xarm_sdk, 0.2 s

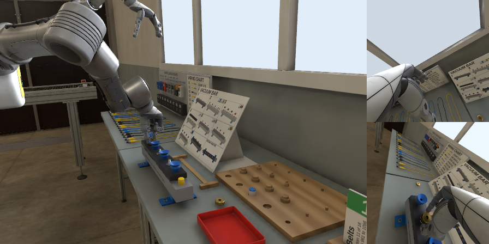R 520 -309 98, 0 0 -100, 79 61 0, 20, tips 14 25 134, 16 75 135, 7 47 73, -11 45 66. L 674 -29 506, 0 0 -100, -100 0 0, 104, tips 9 10 133, 25 -112 135, 6 -113 135, -11 -113 131. Camera 85 -1242 415, 51 82 -24, 84 -54 -5
right.set_servo_cartesian([519.6, -308.7, 98.1, -180.0, 0.2, 127.5])
right.set_gripper_position(161)
right.move_thumb(14.5, 25.4, 133.7)
right.move_index(16.3, 75.4, 135.0)
right.move_middle(7.3, 47.2, 72.7)
right.move_ring(-10.7, 44.8, 65.5)
left.set_servo_cartesian([674.0, -29.5, 505.7, 179.9, 0.1, -90.0])
left.set_gripper_position(850)
left.move_thumb(8.8, 9.9, 133.1)
left.move_index(24.9, -112.5, 134.8)
left.move_middle(6.5, -112.6, 135.3)
left.move_ring(-11.4, -113.2, 131.3)

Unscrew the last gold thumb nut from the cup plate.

right.set_servo_cartesian([519.0, -308.3, 98.0, -180.0, 0.1, 118.0])
right.set_gripper_position(166)
right.move_thumb(14.7, 24.9, 133.7)
right.move_index(16.3, 76.4, 135.0)
right.move_middle(6.3, 47.2, 78.7)
right.move_ring(-10.7, 43.8, 70.5)
left.set_servo_cartesian([673.7, -29.7, 505.8, 179.9, 0.1, -90.0])
